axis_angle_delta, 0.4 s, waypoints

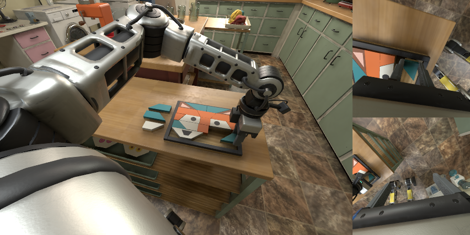R 479 -237 314, 0 0 -100, 0 -100 0, 110. L 448 68 52, 0 0 -100, -91 -42 0, 36. Base. Head 39 46. Camera 103 51 435, 54 44 -72, 63 -78 0

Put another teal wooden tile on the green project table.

left position: 0.5 3.0 4.5; rotation: 0.42 0.51 -0.75 0.1; gripper: 2.7
base: 0.0 0.0 0.0
head: -0.2 0.0
